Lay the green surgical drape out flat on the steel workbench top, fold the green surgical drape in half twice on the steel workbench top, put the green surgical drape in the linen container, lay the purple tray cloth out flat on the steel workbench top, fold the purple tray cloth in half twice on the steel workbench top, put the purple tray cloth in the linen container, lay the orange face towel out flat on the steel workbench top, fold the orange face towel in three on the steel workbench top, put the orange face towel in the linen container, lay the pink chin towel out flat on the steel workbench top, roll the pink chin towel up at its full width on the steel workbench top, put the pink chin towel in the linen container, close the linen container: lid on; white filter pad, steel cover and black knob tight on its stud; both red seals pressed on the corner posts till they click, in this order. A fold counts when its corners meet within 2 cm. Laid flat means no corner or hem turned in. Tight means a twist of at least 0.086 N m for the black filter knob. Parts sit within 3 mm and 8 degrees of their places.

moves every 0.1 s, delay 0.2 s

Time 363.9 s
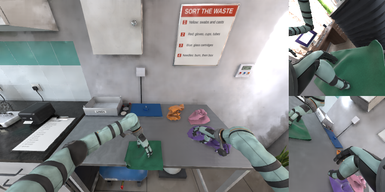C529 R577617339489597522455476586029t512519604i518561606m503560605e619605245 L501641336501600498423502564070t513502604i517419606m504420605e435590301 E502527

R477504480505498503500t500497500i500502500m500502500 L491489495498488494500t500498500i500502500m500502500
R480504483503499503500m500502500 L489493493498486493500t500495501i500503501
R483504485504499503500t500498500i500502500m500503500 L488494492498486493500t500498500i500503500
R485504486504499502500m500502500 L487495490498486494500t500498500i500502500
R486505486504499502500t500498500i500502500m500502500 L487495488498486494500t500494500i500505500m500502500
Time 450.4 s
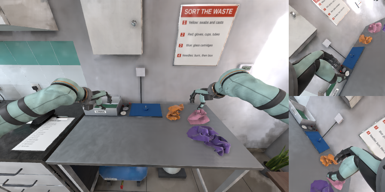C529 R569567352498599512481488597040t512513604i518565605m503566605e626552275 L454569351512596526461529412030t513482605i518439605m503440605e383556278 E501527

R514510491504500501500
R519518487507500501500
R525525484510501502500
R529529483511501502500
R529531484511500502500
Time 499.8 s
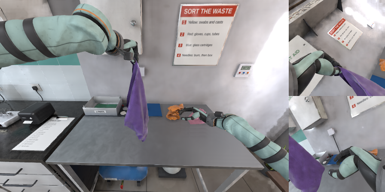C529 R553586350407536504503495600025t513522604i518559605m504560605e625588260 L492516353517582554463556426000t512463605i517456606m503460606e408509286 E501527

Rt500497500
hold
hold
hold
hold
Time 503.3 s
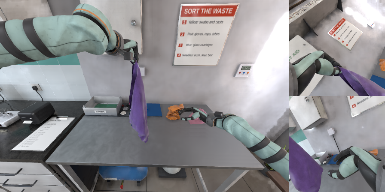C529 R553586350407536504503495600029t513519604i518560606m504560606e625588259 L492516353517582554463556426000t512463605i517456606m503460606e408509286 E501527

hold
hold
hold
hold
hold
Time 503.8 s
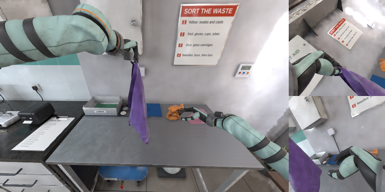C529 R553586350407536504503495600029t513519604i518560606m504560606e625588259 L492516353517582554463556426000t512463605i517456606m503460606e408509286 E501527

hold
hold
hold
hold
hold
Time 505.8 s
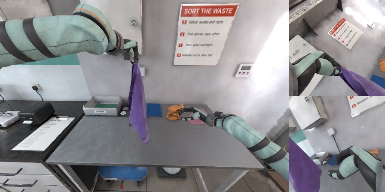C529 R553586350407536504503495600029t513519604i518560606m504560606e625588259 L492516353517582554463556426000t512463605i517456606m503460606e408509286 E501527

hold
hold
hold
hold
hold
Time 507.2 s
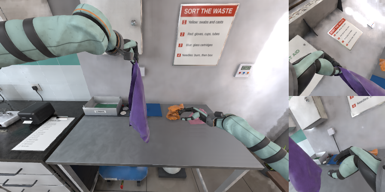C529 R553586350407536504503495600029t513519604i518560606m504560606e625588259 L492516353517582554463556426000t512463605i517456606m503460606e408509286 E501527

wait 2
R499499497499501501500 L500498499500498500500
R499500495499502501500 L501498499500495499500
R499501493499504501500 L503498499499492498500
R498502491500506502500 L505497500499490497500
R497502490500507502500 L506496500499489497500t502480492
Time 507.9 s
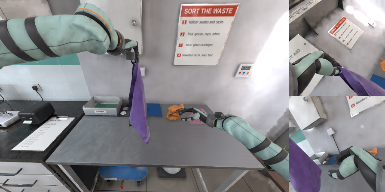C529 R553586348407536506505496600029t513519604i518560606m504560606e626588257 L493516353515582555467557424000t512463605i517456606m503460606e411507286 E501527

R496502489499506502500 L505496500499489497500
R494502489499506502500 L504496501499489497500
R493501490499506502500 L504497501499489497500
R493502491499506502500 L504497501499489497500
R493502491500506502500 L504496501499488498500
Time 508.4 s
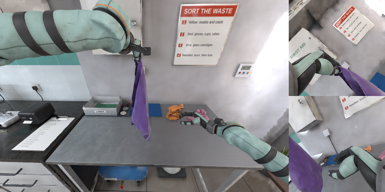C529 R551588344407533516516498599029t513519604i518560606m504560606e627589253 L495515354509583555485556418000t513463605i517455606m503461605e418503287 E501527

R493502491500506502500 L504496500499488498500
R494502491499507502500 L504496500499489497500
R493502491499507502500 L504496500499489497500
R492502491500506502500 L503496500499489497500
R492501492500506502500 L503497500499489497500
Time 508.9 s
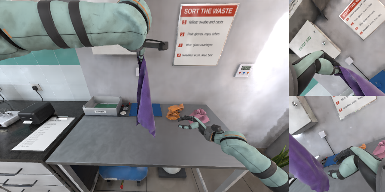C529 R549590340408529527529500596029t513519604i518560606m504560606e622600248 L498514355502584554506554416000t513463605i517455606m503461605e428499287 E501527

R492502492500507502500 L503496500500489497500
R491503492501508502500 L503496500501489497500
R491502492502508502500t500499500i500501500m500501500 L503496500502489497500
R491502491502508502500 L502497500501489497500
R490502491502509502500 L502496500501489496500
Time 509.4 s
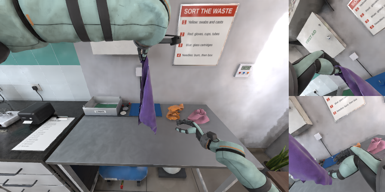C529 R545592336412525540541501591029t513519604i518560606m504560606e611613243 L501513356496585553527552419000t513463605i517455606m503462605e439495286 E501527

R489502492502509502500t500499500e469519489 L503496500502488496500
R488503493501508503500t500499500i500501500 L503496500502489497500
R488503493502508503500 L503496500501489497500
R488502493502508502500t500499500m500501499 L502497501501489497500
R487501493501508502500 L502496500501489497500
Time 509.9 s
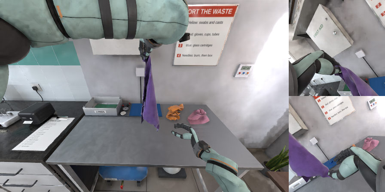C529 R540594333418520554555501583031t513518604i518561606m504561606e595625237 L503512357490584553547551428000t514463605i517455606m503462605e451494285 E501527

R486502494501509502500t500499500i500501500 L502496500501489497500
R486502494502509502500m500501500e466508487 L502496500502489497500
R486502493502508502500e474504488 L502496500502490497500
R489501494501506502500e482502492 L502497499501492498500
R493499496501504501500e490501496 L501498499501494498500
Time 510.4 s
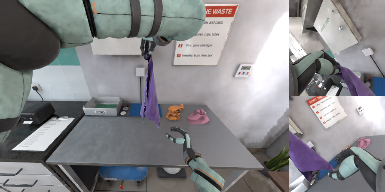C529 R534596330429514569570501572033t512517604i518562606m504562605e572632228 L505511358483584552566549442000t514463605i517455606m503463605e466496283 E501527

R496499498
L499498499
hold
hold
hold
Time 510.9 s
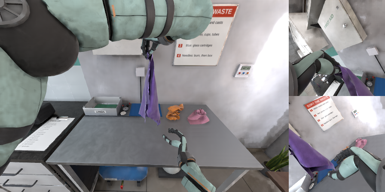C529 R531596329432513572573501568033t512517604i518562606m504562605e569632226 L506510358481584551571548448000t514463605i517455606m503463605e469497283 E501527

hold
hold
hold
hold
hold
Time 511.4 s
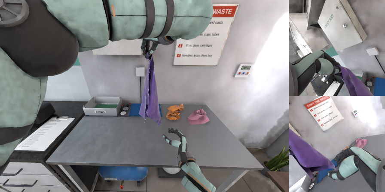C529 R531596329432513572573501568033t512517604i518562606m504562605e570632227 L506510358481584551570548448000t514463605i517455606m503463605e469497283 E501527

hold
hold
hold
hold
hold
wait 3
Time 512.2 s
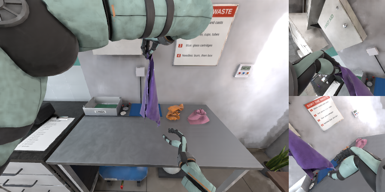C529 R531596329432513572573501568033t512517604i518562606m504562605e570632227 L506510358481584551570548448000t514463605i517455606m503463605e469497283 E501527

hold
hold
hold
hold
hold
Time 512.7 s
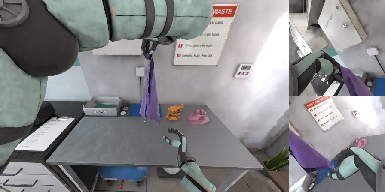C529 R531596329432513572573501568033t512517604i518562606m504562605e570632227 L506510358481584551570548448000t514463605i517455606m503463605e469497283 E501527

hold
hold
hold
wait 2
R492500501502501500500e498500504
R483501504504503499500i500499499m500499500e495501508
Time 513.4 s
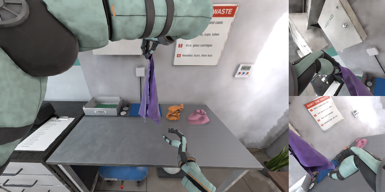C529 R531596329432513572573501568033t512517604i518562606m504562605e570632227 L506510358481584551570548448000t514463605i517455606m503463605e469497283 E501527

R473501509506505498500e488501514
R465502512507507498500t500501500i500499500m500501500e481500517
R463502512508507497500t501505499i500497500m500499500e474499515
R466501512509507497500t500502500i500499500e475498516
R471501512509507497500t500503500i500498500e483497520
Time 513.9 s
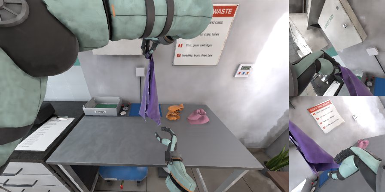C529 R521597333438508578578494562032t512517604i518561605m504562605e564633232 L506510358481584551570548448000t514463605i517455606m503463605e469497283 E501527

R477500512509507497500t500507499i500496499m500497499e490496524
R485499511508506498500t500501500i500499500m499500500e496496524
R491499511506504499500t500498500i500501500m500499500e500496522
R495499512503502499500m500500501e500496518
R498498511e499497513
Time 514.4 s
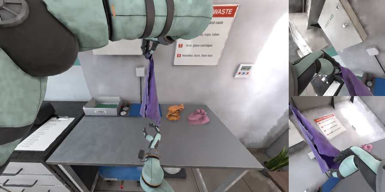C529 R507598341450496586585480548024t513523604i518558605m503560605e556631245 L506510358481584551571548448000t514463605i517455606m503463605e469497283 E501527

R499498511e500497513
R498498511e501496514
R498498511e500496513
R499498511e499496511
R499498510e500496512
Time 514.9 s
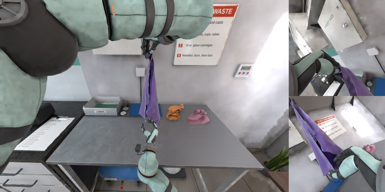C529 R505598348451495587586479547028t513519604i518560605m503560605e556629252 L506510358481584551571548448000t514463605i517455606m503463605e469497283 E501527

R499497509e502496513
R500497507e501497510
R500498504e500498506
R499498501
hold
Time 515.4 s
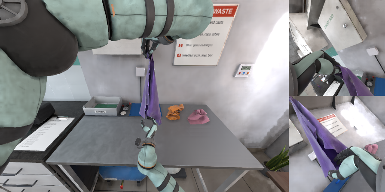C529 R505597354451495587586479547028t513519604i518560605m503560605e556627257 L506510358481584551570548448000t514463605i517455606m503463605e469497283 E501527

hold
R500498499
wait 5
Rt500502500i500499500m500497500
Rt500505500i500496500m500495500
hold
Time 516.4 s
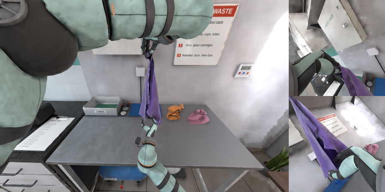C529 R505597354451495587586479547028t513519604i518560605m503559605e556627258 L506510358481584551571548448000t514463605i517455606m503463605e469497283 E501527

Rt500499500i500501500m500499500
Rt500504499i500498499m500498499
Rt500500501i500499500m500499500
Rt500503500i500498500m500498500
Rt501508498i500495499m500497499
Rt500501500i500500501m500499500
Rt500503500i500497500m500497500
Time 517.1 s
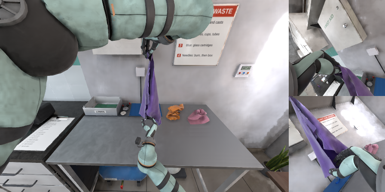C529 R505597354451495587586479547018t513524604i518556605m503554605e556627258 L506510358481584551571548448000t514463605i517455606m503463605e469497283 E501527

Ri500498501
Rt500499500i500499500m500500501
Rt500506498i500496499m500498499
Rt500499500i500499500m500499500
Rt500506499i500495499m500497499
Rt501510497i500493498m500496499
Rt501515495i499490497m500495498
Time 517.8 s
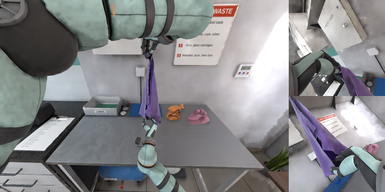C529 R505597354451495587586479547009t513529603i518550605m504550605e556627258 L506510358481584551571548448000t514463605i517455606m503463605e469497283 E501527

Rt500496502i500503501m500501501
Rt500499501i500500501m500500501
Rt501504499i500496499m500499500
Ri500494498m500497499
Rt501512496i499492497m500495498
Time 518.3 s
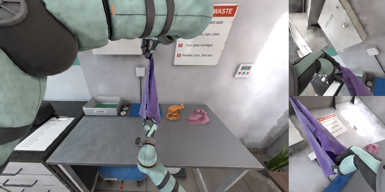C529 R505597354451495587586479547002t513533603i518548605m503548605e556627258 L506510358481584551571548448000t514463605i517455606m503463605e469497283 E501527

Rt501511495i499492496
Ri499492497m500496499
Rt501511495i500491497
hold
hold
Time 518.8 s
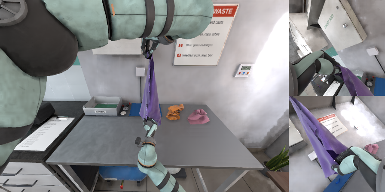C529 R505597354451495587586479547000t513536602i517546604m503544604e556627258 L506510358481584551571548448000t514463605i517455606m503463605e469497283 E501527

Rt501512495i500491496
Rm500497499
Ri499491496
hold
hold
hold
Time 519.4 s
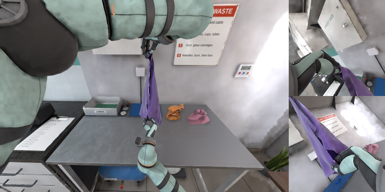C529 R505597354451495587586479547000t513536602i518545604m503542604e556627258 L506510358481584551571548448000t514463605i517455606m503463605e469497283 E501527

hold
Rt502512495
hold
hold
Rm501498499
hold
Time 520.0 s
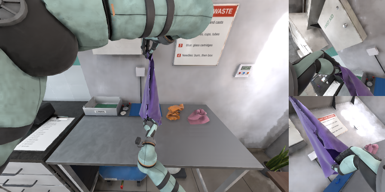C529 R505597354451495587586479547000t513536602i518545604m503542604e556627258 L506510358481584551571548448000t514463605i517455606m503463605e469497283 E501527

hold
R504498498499498498500 L496499499499499498500
R509497498497496496500 L491500499497498495500
R515494498495493494500 L485501499496497491500
R520492498494491492500 L481503499495496489500
R522491498494489492500e540494507 L479504499494495488500
R522491499494489491500e544490510 L479505500493495487500
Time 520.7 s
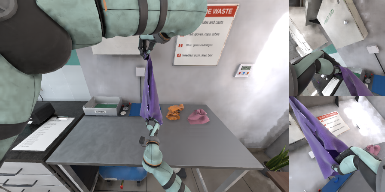C529 R510596354444504583580476555000t513536602i518545604m504543604e566627258 L501511358488588547577538448000t514462605i517455606m503463605e463495284 E501527

R521490499494489491500e544486512 L480506500493495487500
R519489499494489491500 L480507500494495487500
R518488499495490489500 L480508500494496487500
R517489499497491487500i499490496 L480508499494497487500
R517489500499492486500 L480509499494498487500
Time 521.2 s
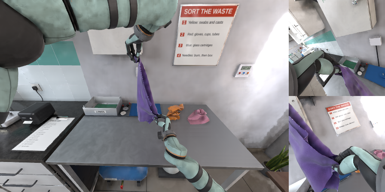C529 R521592353431524568562471573000t513537602i518545604m504543604e589619264 L491516358507593536587512453000t514462605i517454606m503463605e451494285 E501527

R517488501500493486500 L480510500494499487500
R517488502500493486500e536464511 L481512501494499486500
R517488502500493486500e535460510 L482514501494498486500
R516487503500493486500 L482514500495498487500
R515487503500493486500 L483514500495499487500
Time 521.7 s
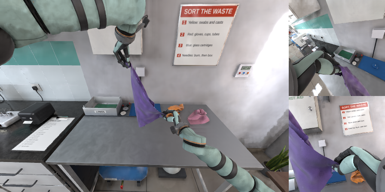C529 R530587354430541559543459580000t513537602i517545605m504543604e606605269 L483521359527592527588487455000t514462605i517454607m503463605e439496287 E501527

R513486502500493485500 L483514501494499487500
R512486503500494485500 L484514501494499487500
R511486503501494486500 L486515501495498487500
R510486503502494487500 L487516501495497487500
R508487503502496489500 L488516500495495486500
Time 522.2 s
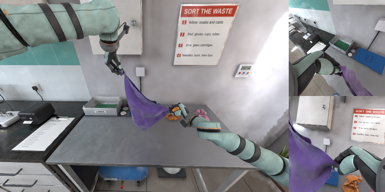C529 R539580356438561550518449584000t513537602i517545605m504543604e622579272 L474531360551584519582459461000t514462605i517454607m503463605e421503288 E501527

R507487502504498491500 L489515500496493486500
R507487502505499491500 L490516500497492487500
R507486503504499491500 L490516500497492487500
R506486503504498491500 L490516500496493487500
R505486502505498491500 L491517501496493487500
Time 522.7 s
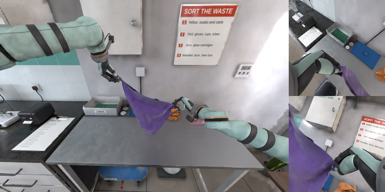C529 R544574358449569551502442581000t513537602i517545605m504543604e625567273 L469540361569570520572436474000t514462605i517454607m503463605e410510288 E501527

R505486502505499491500e502483501 L491517501497492487500
R505486503505499491500 L491517500497492487500
R504485504505498492500 L492518500496492486500
R503484504505498492500 L493518501496492486500
R502484504504499491500 L494518501497493487500
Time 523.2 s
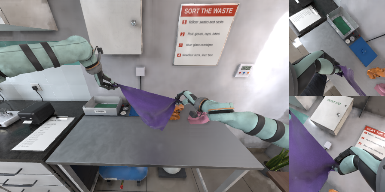C529 R548566361459572556489435576000t513537602i517545605m504543604e626558273 L465549362581552528557418489000t515461605i517454607m503463605e401518286 E501527

R501485504504499491500 L495518501497493488500
R501489503504499494500 L496514500498494490500
R501492501503499496500 L498509500498496493500
L499503499
L500500498500500499500
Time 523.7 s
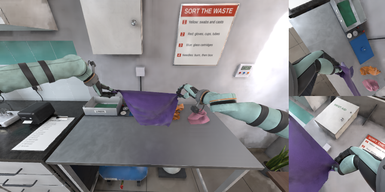C529 R549560364467573560479432571000t513537602i517545605m504543604e625553274 L463558363586536536539408499000t515461605i517454607m503463604e395524285 E501527

hold
R500498499 L500498499
hold
hold
hold
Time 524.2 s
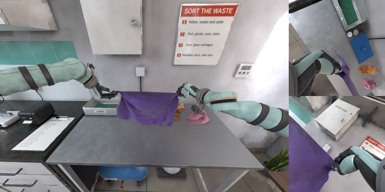C529 R549559364468573561477432570000t513537602i517545605m504543604e625553274 L462559363587534536536407500000t515461605i517454607m503463604e395525284 E501527

hold
hold
hold
hold
hold
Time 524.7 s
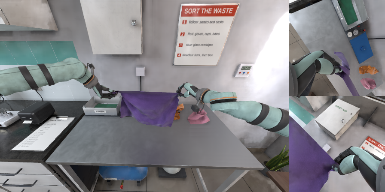C529 R549559364468573561477432570000t513537602i517545605m504543604e625553274 L462559363587534536536407500000t515461605i517454607m503463604e395525284 E501527

hold
hold
hold
hold
hold
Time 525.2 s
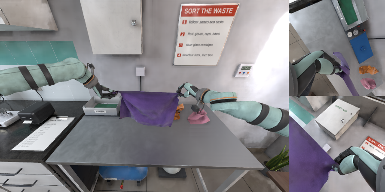C529 R549559364468573561477432570000t513537602i517545605m504543604e625553274 L462559363587534536536407500000t515461605i517454607m503463604e395525284 E501527

hold
hold
hold
hold
hold
